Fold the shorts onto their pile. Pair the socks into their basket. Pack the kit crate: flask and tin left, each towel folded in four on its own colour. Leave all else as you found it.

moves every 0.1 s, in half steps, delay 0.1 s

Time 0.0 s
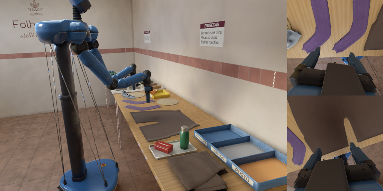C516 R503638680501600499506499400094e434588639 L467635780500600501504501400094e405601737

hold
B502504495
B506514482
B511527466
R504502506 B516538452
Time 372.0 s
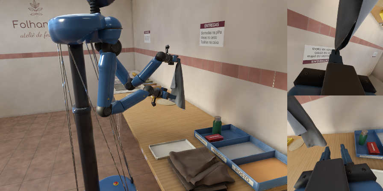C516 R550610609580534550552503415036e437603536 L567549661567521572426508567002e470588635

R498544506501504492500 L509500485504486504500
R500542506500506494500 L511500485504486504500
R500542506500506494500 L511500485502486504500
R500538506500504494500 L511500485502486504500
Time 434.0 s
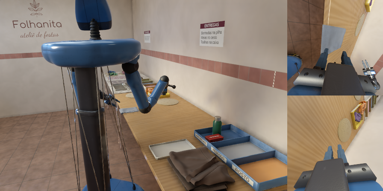C516 R542633715504570571504429570018e496632620 L428662734579558522556418514045e374637642

L478518493507500478500
L488518497505500480500
L496520500505500480500
L500522500505500478497
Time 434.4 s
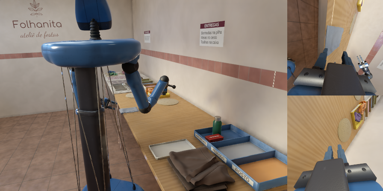C516 R541633715504570571504429570018e496632620 L423666733587542524541409510049e372638639

L500526498505500478500
L500526498507500478507
L498528498507500478500
L498528498505500480500
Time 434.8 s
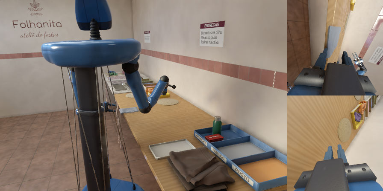C516 R542633715504570571504429570018e496632620 L423672732593526526525403505049e372638640

L500528500505500482500
L502526500505500482500
L500522500503500486500
L500516500501500490500
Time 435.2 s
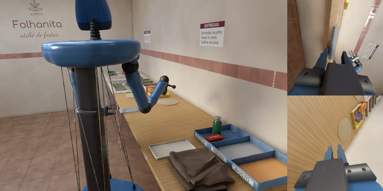C516 R542633715504570571504429570018e496632620 L423678732596510527510401501046e371637646

L500508500
hold
hold
L508500503
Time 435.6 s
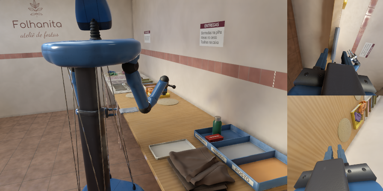C516 R542633715504570571504429570018e496632620 L423680732596506527506400500046e371636649

L514500505502500500503
L520500505
L524502506500500500500
L524500508
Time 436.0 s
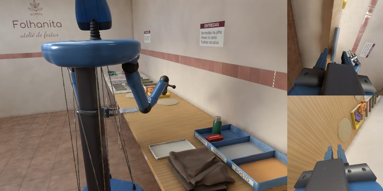C516 R542633715504570571504429570018e496632620 L426680733596506527506400500046e372636651

L526498508500500500503
L526498508500500500495
L526498506500500500494
L524498508
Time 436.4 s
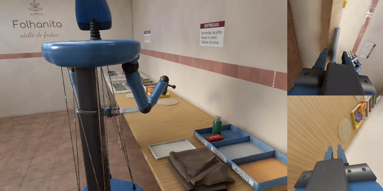C516 R542633715504570571504429570018e496632620 L431680735596506527506400500049e373635652

L520498505
L512498505
L508500503
hold
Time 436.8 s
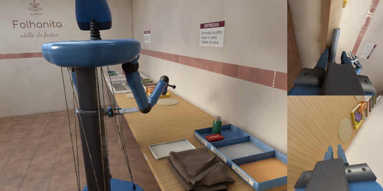C516 R542633715504570571504429570018e496632620 L435680736596506527506400500043e374635654

hold
L500500500500500500492
hold
hold
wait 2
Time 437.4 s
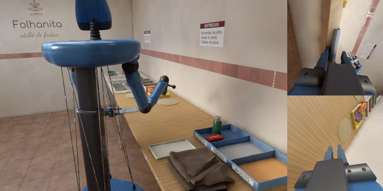C516 R542633715504570571504429570018e496632620 L436680736596506527506400500035e375635654

hold
L498498500500500500493
hold
hold
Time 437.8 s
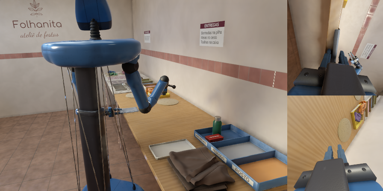C516 R542633715504570571504429570018e496632620 L436680736596506527506400500028e375635654

L500500498500500500493
hold
L500498500
L500498500500500500493
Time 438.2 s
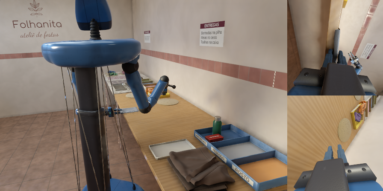C516 R542633715504570571504429570018e496632620 L436680736596506527506400500021e374635654

L500498500
L500498500500500500493
L500498500500500500493
hold
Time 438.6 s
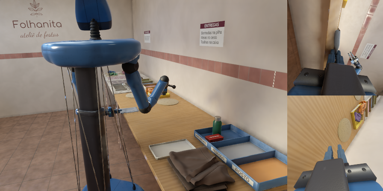C516 R542633715504570571504429570018e496632620 L436680736596506527506400500007e374635654

hold
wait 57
R498498496 L502494500498500504500
R497496490 L504490500497500508500
R495494488502500500500 L504484500497500512500
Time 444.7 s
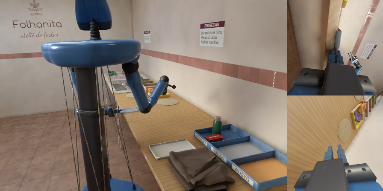C516 R541633715504570571504429570018e496632620 L436679736596507527507400501007e374635653

R495492486 L504478502497500516500
R495488484502500498500 L506474500495500518500
R493486484504502498500 L506468500495500518500
R493488484504502500500 L506468500495500518500
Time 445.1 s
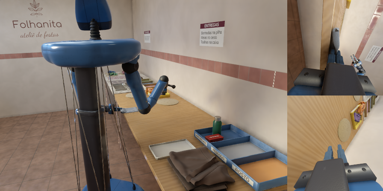C516 R540631711505569573504427568018e494633617 L437674737594520526520402504006e374637646

R491488481 L506468502495500520500
R491488479504500500500 L508468501495500520500
R493490480 L510468501495500518500
R491492481504500500500 L514468503495500518500
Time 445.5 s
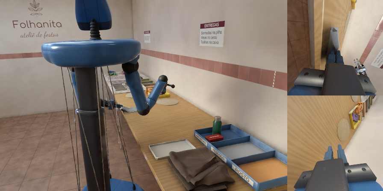C516 R539628708505567574504426567018e493634615 L439668737591533525533406508006e375637644

R489490483 L516466505495500518500
R489490483502502500500 L516464505495500518500
R489490483504502500500 L514462505495500518500
R489490483504502498500 L516460505495500518500
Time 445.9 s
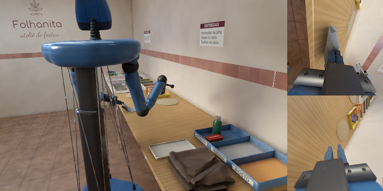C516 R536626704506565576505424565018e491635612 L442660738585547524545412511006e376637646

R489490483504502498500 L518460503495500518500
R489490483504502500500 L520462503495500518500
R489490485504502500500 L518462503497500516500
R489492487 L514464503497502516500
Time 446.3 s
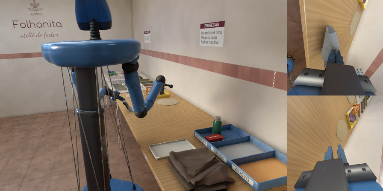C516 R534624700507563578505422562018e488636608 L446652739578559522557419515006e379635651

R491492487504502500500 L512464503495500516500
R493492488504502500500 L510464501495494512500
R491492487504502500500 L510462501497490508500
R489488487504502498500 L506458500498488504500
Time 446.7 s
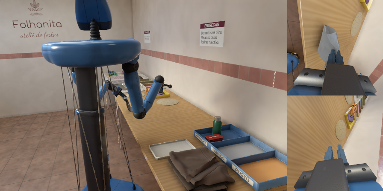C516 R532622697508560579506420560018e485637605 L449643739570568522565427519006e383633657

R491488489504502498500 L504456500498488504500
R491488489504502500500 L504458502498488504500
R491488489504502500500 L504460504498488504500
R491488489 L504464502498486506500
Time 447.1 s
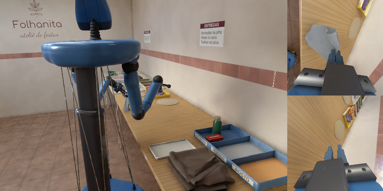C516 R530620695510558581507418558018e484638603 L450635740566570527566429526006e385632659

R491492489504500500500 L504468500498486506500
R493492490 L504470500498486506500
R495494492502502498500 L502472500498484504500
R495496492502502498500 L498476498500482502500
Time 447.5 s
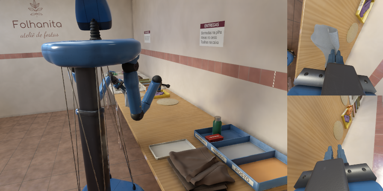C516 R528618692510556582507417555018e482638601 L451627740560574532565432534006e388631662

R495496492502502500500 L496478498500480502500
R496496494 L496478496502476500500
R498496494 L494476496502472498500
R498496494502502500500 L492478496502470498500
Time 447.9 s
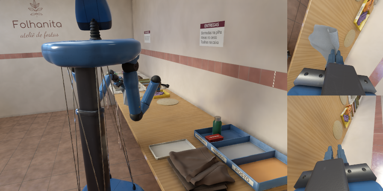C516 R527617691512555583508416554018e480638599 L450622740553574541560433544006e390631661

R498496494 L490478495502468500500
R498496494 L488478495500466500500
R498496494502500500500 L486478495500466498490
R498496494 L486478493502464498500
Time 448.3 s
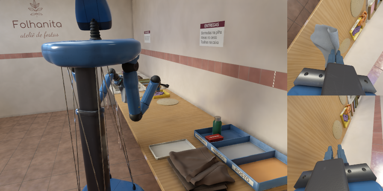C516 R527616690513554583508416553018e480638598 L448617739542573554547432557006e392631659

R498498494502502500500 L487478491502464500500
R500498494 L487480491502464500500
R500498496 L485482491502464500500
R498496496 L484484493502466500500
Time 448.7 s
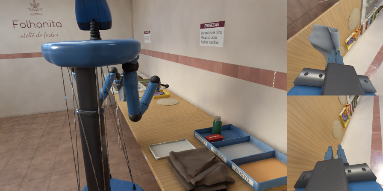C516 R526616688513553584509415552018e478638597 L445613738526572564529431566005e396630657

R498498496500502498500 L484486493500466498500
R500498496 L486486493500468498500
L488488493502470500500
R498500498 L488492493502472500500
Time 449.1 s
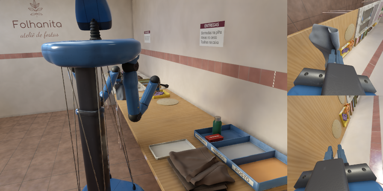C516 R526615688515553584508415552018e478639596 L442610736510571569511430571005e400629657

R498500498 L488494493500474500500
L488494493500478500500
R498498498 L490496493502482500500
R498500498502500500500 L494498496500490500500
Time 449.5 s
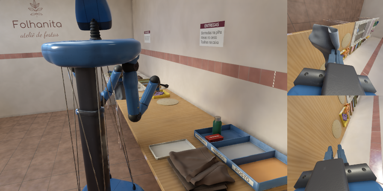C516 R526615687515553584508415552018e478639596 L439608735496571570497429571005e403628657

R500500498 L498498498500496500500
hold
hold
hold
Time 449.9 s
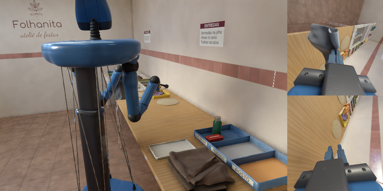C516 R526615687515552584508415551018e477639596 L439608734492571570493429570005e404628657

hold
hold
hold
hold
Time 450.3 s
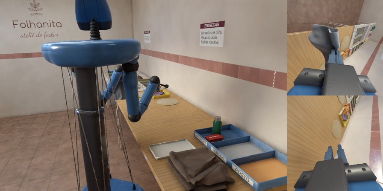C516 R526615687515552584508415551018e477639596 L439608734492571570493429570005e404628657

hold
hold
hold
hold
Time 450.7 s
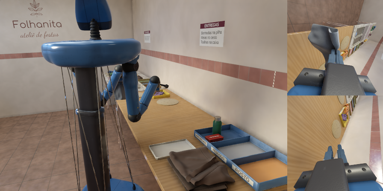C516 R526615687515552584508415551018e477639596 L439608734492571570493429570005e404628657

hold
hold
hold
hold
hold
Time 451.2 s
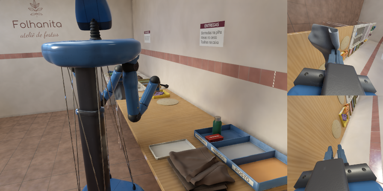C516 R526615687515552584508415551018e477639596 L439608734492571570493429570005e404628657

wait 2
B499498495
B498495488
B498492481
B497489474
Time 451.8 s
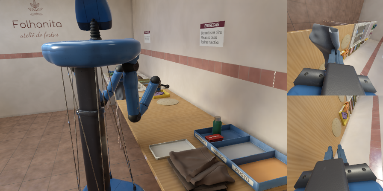C516 R529615684517552584510415551018e478639594 L443608733494571570495429571005e406628656

B495486467
B494483461
B494481455
B493478449
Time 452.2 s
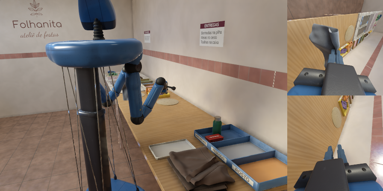C516 R544615666526552581515415550018e483639584 L464608725502571571503429571005e417628653

B491476443
B490474438
B490473433
B490471430
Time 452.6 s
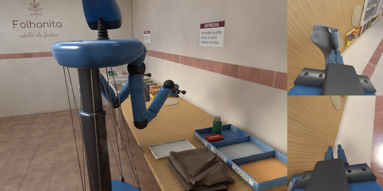C516 R565616635540552575524415546018e489639566 L496608707514571569515429569005e437628645

B489470427
B488468423
B487467421
B487467419
